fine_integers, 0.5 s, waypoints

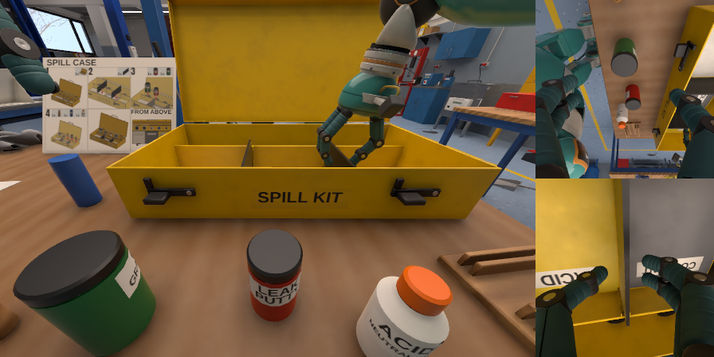R 532 -149 923, 10 15 -98, -3 99 15, 38, tips 0 -28 145, 12 27 147, -12 27 147. L 289 179 1068, -2 -26 -97, 100 -9 0, 104, tips 0 62 145, 12 -60 146, -12 -60 146. Base. Head 0 30. Camera 199 0 1066, 87 0 -50, 0 -100 0
53194,-14859,92268,-306,30311,2268,3847,0,-2828,14511,1151,2728,14651,-1151,2731,14656,28928,17926,106834,21754,19968,-2875,10441,0,6152,14547,1151,-5999,14644,-1152,-5999,14644,0,0,0,-5,5227

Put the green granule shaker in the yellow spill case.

52881,-13477,101632,-203,30403,1548,8422,0,-5128,14511,1151,5028,14651,-1152,5031,14656,28921,17926,106823,21755,19968,-2878,10487,0,6175,14541,1151,-6037,14637,-1151,-6037,14637,2,0,0,0,5224
